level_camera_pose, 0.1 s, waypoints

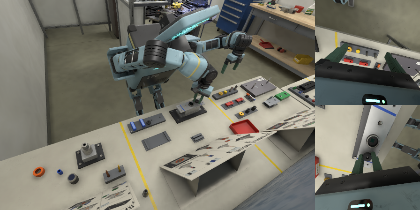R 298 641 649, 0 100 0, -86 0 51, 24. L 552 573 905, -1 100 -1, 88 1 48, 110. Base. Camera 734, 6 73 68, 100 -8 0
R574660412500600500414500551024 L638643476499600499588501548110 B500500500

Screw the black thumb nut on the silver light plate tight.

R575660413500600500430500571038 L638643476498600498588503548110
